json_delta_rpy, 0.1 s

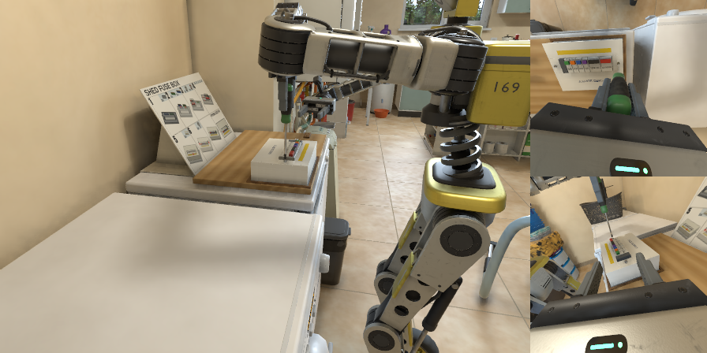R 425 -206 998, 6 99 -14, 100 -6 0, 60. L 407 84 1089, 0 0 -100, 11 99 0, 29. Base. Camera 100 948 1277, 36 -85 -39, -92 -39 -1

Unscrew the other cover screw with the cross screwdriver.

{"left": {"position": {"x": -0.1, "y": 0.1, "z": -1.2}, "grip": 0.17}}
